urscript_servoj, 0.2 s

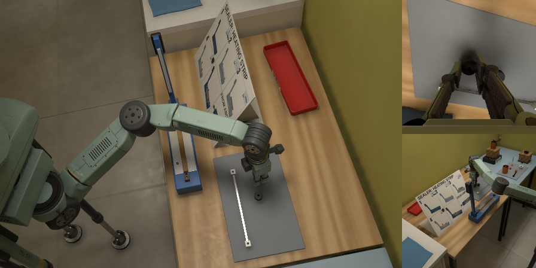R joints -58 107 93 68 73 93 -45, 800 240 47, 0 0 -100, 57 -82 0, 24. Torso joints 541. Base. Camera 891 -338 1351, -20 46 -86, 97 21 -12
servoj([-1.0066, 1.8682, 1.6305, 1.1922, 1.2737, 1.6220, -0.7900])
rq_move(204)
set_torso([0.541])
set_base([0.000, 0.000, 0.0000])

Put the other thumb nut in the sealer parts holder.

servoj([-1.0113, 1.8580, 1.6362, 1.2043, 1.2803, 1.6079, -0.7944])
rq_move(255)
